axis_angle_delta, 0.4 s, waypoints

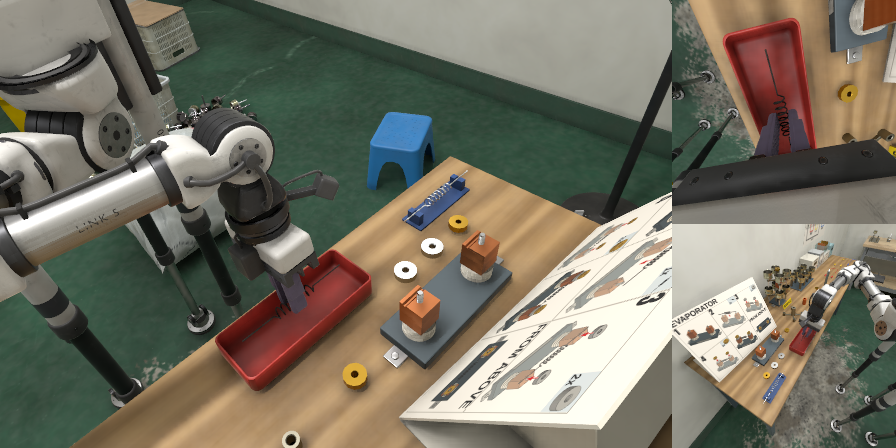R 574 19 56, 14 -2 -99, 98 -17 14, 14. Camera 870 -199 527, -48 53 -70, 80 60 -10

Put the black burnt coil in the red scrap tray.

position: -0.1 0.1 -3.4; rotation: 0.19 0.97 -0.17 3.0; gripper: 1.0
